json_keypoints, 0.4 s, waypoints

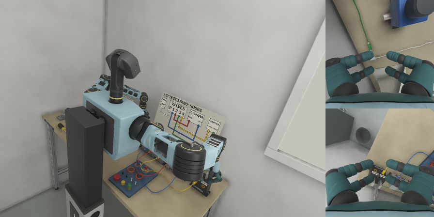R 271 -449 220, 0 0 -100, -50 87 0, 22, tips 19 -19 109, 19 19 109, -19 19 109, -19 -19 109. L 506 274 133, -1 -1 -100, -98 21 1, 22, tips 19 19 109, 19 -19 109, -19 -19 109, -19 19 109. Base. Camera -439 -681 856, 72 57 -39, 66 -73 15
{"right": {"points": [270.5, -448.5, 340.5, 280.9, -467.2, 220.6, 260.2, -430.9, 220.4], "thumb": [18.6, -18.8, 108.9], "index": [18.6, 19.1, 109.2], "middle": [-18.6, 19.0, 109.0], "ring": [-18.6, -19.1, 109.3]}, "left": {"points": [507.4, 274.7, 253.1, 485.5, 278.6, 133.3, 526.7, 269.6, 132.9], "thumb": [18.6, 19.4, 109.0], "index": [18.6, -18.9, 108.8], "middle": [-18.6, -19.1, 108.9], "ring": [-18.6, 19.2, 108.7]}, "base": [0.0, 0.0, 0.000]}

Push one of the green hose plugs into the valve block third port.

{"right": {"points": [270.1, -448.7, 340.6, 280.7, -467.3, 220.6, 259.7, -430.7, 220.5], "thumb": [18.6, -18.9, 108.9], "index": [18.6, 19.7, 109.3], "middle": [-18.6, 18.6, 109.3], "ring": [-18.6, -18.8, 109.5]}, "left": {"points": [542.4, 263.4, 168.0, 521.5, 262.5, 47.9, 563.8, 262.1, 48.0], "thumb": [18.6, 19.9, 108.7], "index": [18.6, -19.6, 108.6], "middle": [-18.6, -19.7, 108.8], "ring": [-18.6, 19.8, 108.5]}, "base": [0.0, 0.1, 0.000]}
